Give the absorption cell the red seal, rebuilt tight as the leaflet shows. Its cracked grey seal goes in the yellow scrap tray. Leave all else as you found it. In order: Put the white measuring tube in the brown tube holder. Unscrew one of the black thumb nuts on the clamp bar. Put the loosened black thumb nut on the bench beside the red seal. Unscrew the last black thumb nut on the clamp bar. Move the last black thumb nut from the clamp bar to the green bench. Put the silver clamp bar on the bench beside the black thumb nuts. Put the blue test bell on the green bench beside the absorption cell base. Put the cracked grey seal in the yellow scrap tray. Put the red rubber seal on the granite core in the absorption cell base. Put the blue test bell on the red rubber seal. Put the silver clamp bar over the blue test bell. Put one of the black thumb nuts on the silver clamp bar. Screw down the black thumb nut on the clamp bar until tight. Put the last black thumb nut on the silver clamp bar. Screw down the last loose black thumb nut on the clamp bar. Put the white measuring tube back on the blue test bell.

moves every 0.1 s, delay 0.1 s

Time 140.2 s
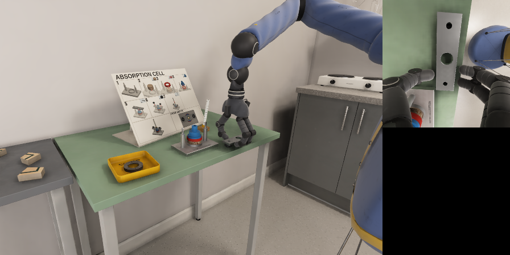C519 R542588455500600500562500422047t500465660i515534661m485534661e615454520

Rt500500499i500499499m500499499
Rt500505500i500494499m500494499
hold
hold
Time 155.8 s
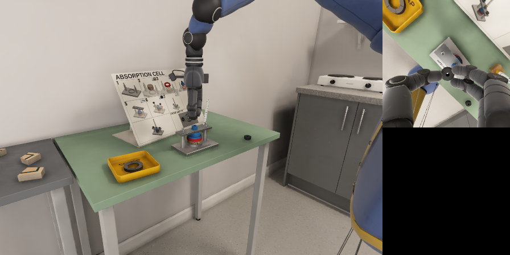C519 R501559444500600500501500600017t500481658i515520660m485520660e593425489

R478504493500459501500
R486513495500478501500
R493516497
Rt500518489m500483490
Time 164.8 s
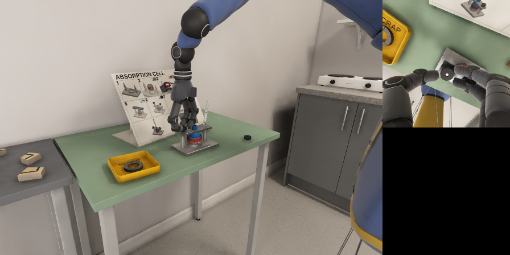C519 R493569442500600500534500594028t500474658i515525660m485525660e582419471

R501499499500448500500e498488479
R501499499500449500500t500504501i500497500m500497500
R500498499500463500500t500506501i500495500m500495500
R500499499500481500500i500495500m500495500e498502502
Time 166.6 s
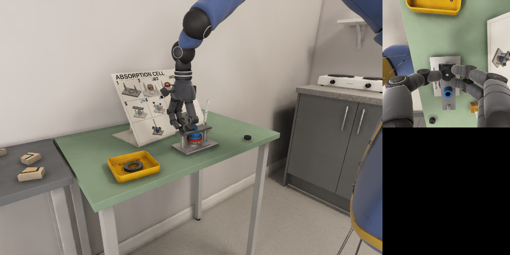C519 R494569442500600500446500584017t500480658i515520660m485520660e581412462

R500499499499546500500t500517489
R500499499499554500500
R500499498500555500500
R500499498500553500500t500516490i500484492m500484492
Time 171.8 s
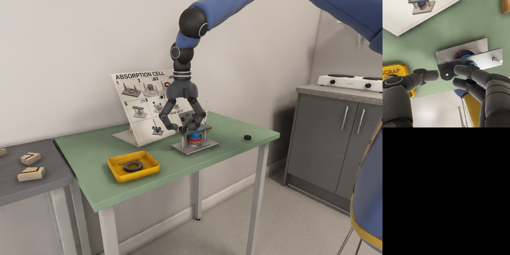C519 R493569442500600500590500543029t500473658i515525661m485525660e581426479

R501498498500448500500e499485481
R501498498499448500500
R501499498499448500500e498486481
R501500499500448500500
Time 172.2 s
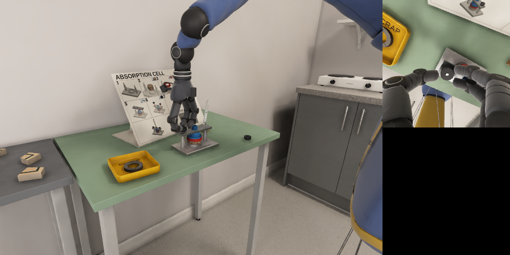C519 R493569442500600500536500593029t500473658i515525661m485525660e581419471

R501499499500448501500
R502499498500447500500
R501499499500451500500t500506500i500494499m500495500e497489479
R500499499500468500500
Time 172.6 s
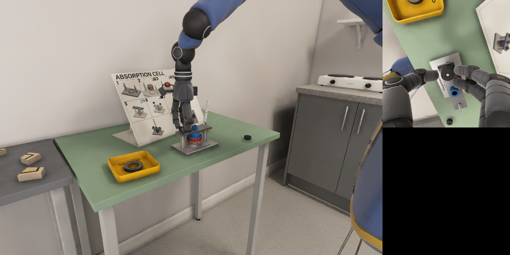C519 R494569442500600500462500593029t500473658i515525661m485525660e581413462

R500499499500486500500
Rt500503500i500501500m500495500
Rt500498500m500495500
Rt500502498i500496499m500497499
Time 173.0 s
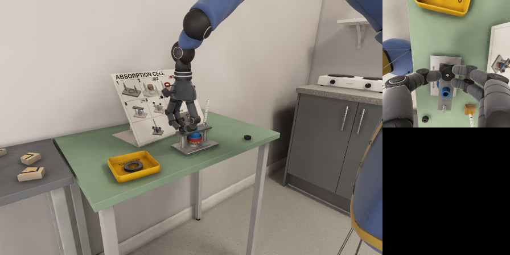C519 R494569442500600500437500577020t500478659i515521660m485521660e580410458

Rt500511493i500488495m500490495
R500500498500505500500t500519489i500482491m500484491e499507509
R500499498500524500500t500519488i500481490m500483490e500514521
R500499498500543500500t500520488i500479490m500481490
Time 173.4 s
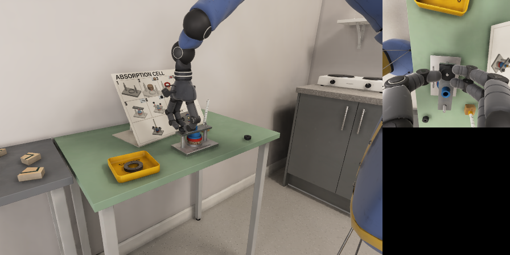C519 R494569442500600500439500579019t500479657i515521660m485520660e580411459

R499500498500552500500t500520488i500479489m500481489
R499500498500554500500
R499500498500555500500t500521487i500479489m500481489e498519522
R499500498500555500500
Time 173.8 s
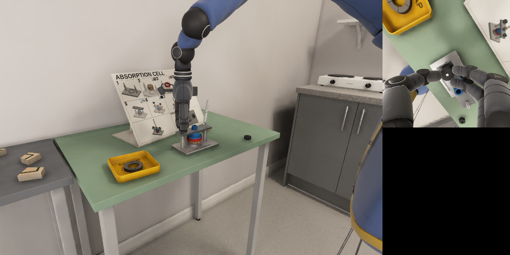C519 R493569442500600500501500600018t500479658i515521660m485519661e581418470

R499500498500555500500
R500500499500554500500
R500500499500554500500e498520518
R500500499500554499500
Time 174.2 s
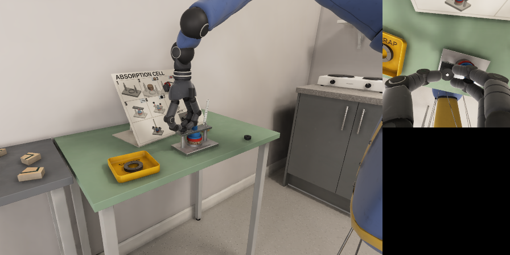C519 R493569442500600500571501570018t500479658i515521661m485519661e582425479

R500500499500553499500
R500500499500552500500e498520516
R501500499501552500500
R501500499500552500500
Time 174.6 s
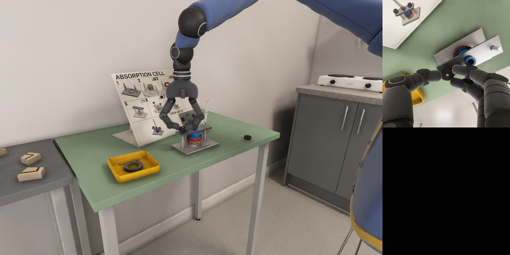C519 R492569443500600500600500501018t500480658i515521661m485519661e582432485

R501500499500551500500t500520488e498520515
R501500499500551500500
R501500499500551499500e498519512
R502500499500551500500i500480489m500482490
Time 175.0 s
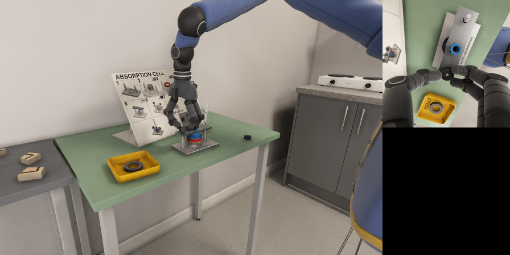C519 R493569443500600500574501433018t500479658i515521661m485519661e582439491

R502500499500552500500e499518511
R502500499500551500500
R502500498500551500500
R502500498500552500500t500519488m500483490e498519510
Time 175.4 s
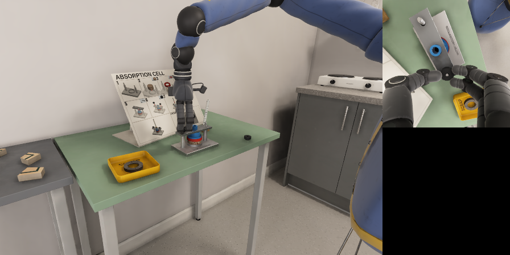C519 R493569443500600500509500400018t500479658i515521661m485519661e582446495

R502500498499551500500
R502500497500551500500t500519489e498517508
R502500497500552500500i500481489
R501500497500551500500e498516507
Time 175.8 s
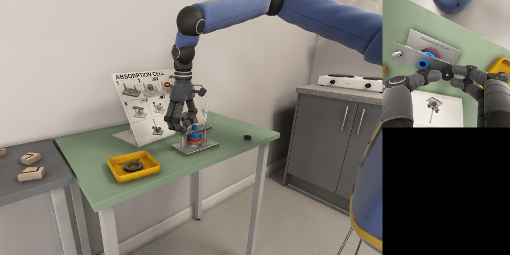C519 R493569443500600500439500420018t500479658i515521661m485519661e582453499

R501500497500551500500
R501500497500551500500e498516506
R501500497500545500500t500512493i500487493m500489494
R501500497500526500500t500503499i500497499m500497499e500503501
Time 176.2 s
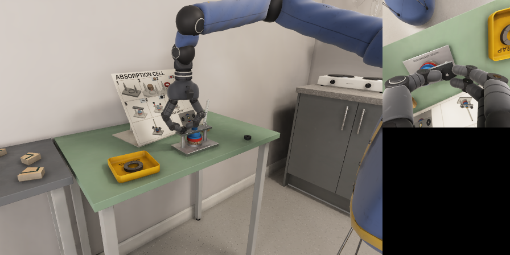C519 R494569443500600500404500473018t500479658i515521661m485519661e581458502

R501500498500502500500t500499500i500501500m500501500e501487495
R501499498500477500500t500497500i500503500m500503500e502479491
R500499499500461500500t500496500i500504500m500504500
R500499499500453500500t500495500i500505500m500506500e501486493
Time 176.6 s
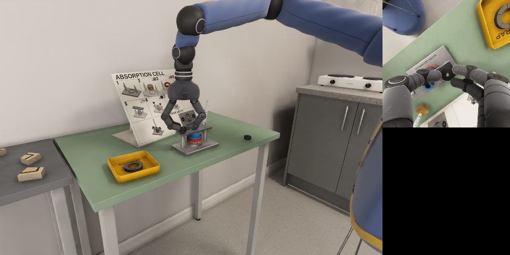C519 R494569443500600500400500492020t500479658i515522661m485521661e581454500

R499498500500451500500i500502499m500505499
R499498500500450500500m500503499e501485492
R499499500500450500500m500500499
R499498499500450500500
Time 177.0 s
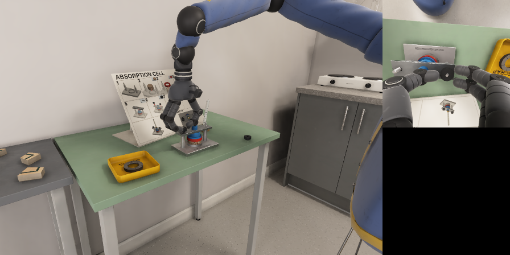C519 R494570443500600500429500430029t500474658i515525660m485526660e582448497

R500498499500452500500m500499500
R499498499500455500500
R500499499500454500500
R500499498500451500500
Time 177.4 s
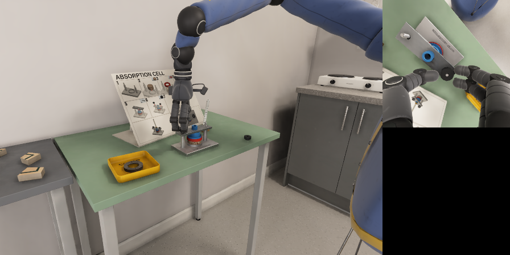C519 R493569443500600500490500401029t500473658i515525660m485525660e582443494

R500499498500448500500
R499498498500447500500e499485489
R499499498500448500500
R499498498500448501500e500484487
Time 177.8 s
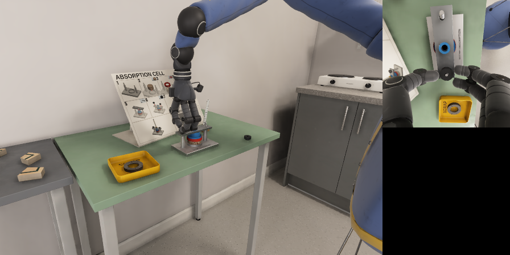C519 R493569443501600500559500420029t500473658i515525660m485525660e582438490

R500499498500447500500
R500498498500448500500e500484485
R500498497500448500500
R500498498500448500500e499484484
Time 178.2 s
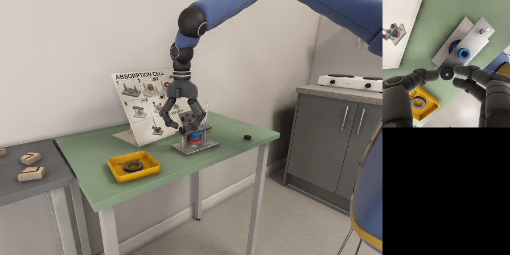C519 R493569443500600500596500473029t500473658i515525660m485525660e581430483

R501499498500447500500
R501499498500448500500e499485484
R501499498499448500500
R500498499500448500500e499485481
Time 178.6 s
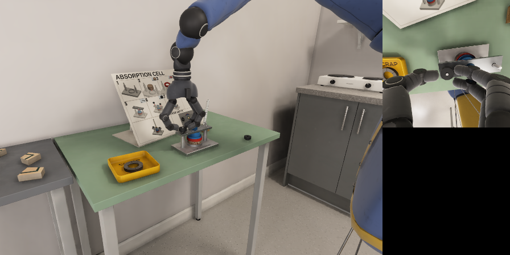C519 R493569442500600500584499555029t500473658i515525660m485525660e581423476

R500499499500448500500
R501499498500447500500e498485479
R501499499499446500500
R501499499499446500500
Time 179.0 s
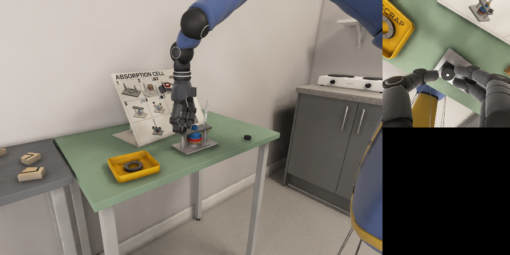C519 R493569442500600500523500597029t500473658i515525660m485525660e581416467

R501500499500445500500e497487476
R501499499500447501500t500503500i500497500m500497500
R501499498500463500500t500505500i500495500m500495500
R501498499500483500500e499502502
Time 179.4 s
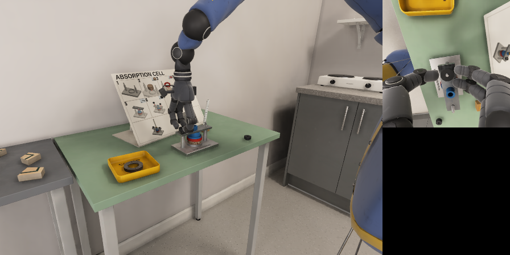C519 R493570442500600500448500585028t500474658i515525660m485525660e580410457

R500499500500495500500i500495500m500495500
Rt500502501i500495500m500499500
Rt500498500i500501500
Rt500506496i500495497m500495497
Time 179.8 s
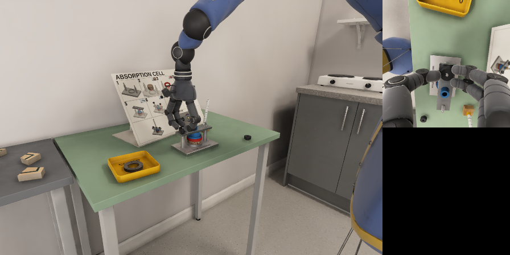C519 R493569442500600500435500576019t500478658i515520660m485520660e580410457

R501500498500503500500t500514491i500488493m500488493
R500500498500520500500t500518490i500484492m500484492e500512520
R500500498500540500500t500514492i500487493m500486493
R500499498500552500500t500516491i500485492m500484492
